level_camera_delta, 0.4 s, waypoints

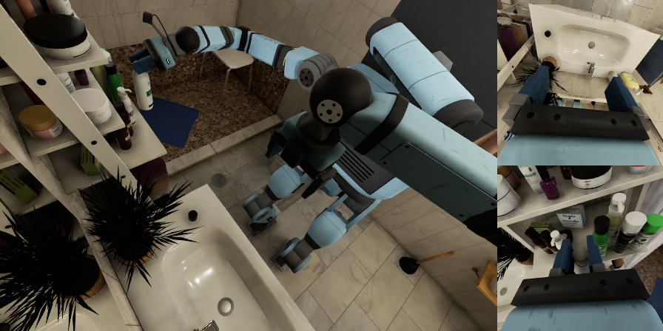R -245 490 665, -81 34 -47, -50 0 87, 24. L 161 356 251, 0 100 0, 62 0 -79, 94. Camera 897, 17 81 56, 98 -21 0

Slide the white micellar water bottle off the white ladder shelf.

R513499509500500500492 L501500500
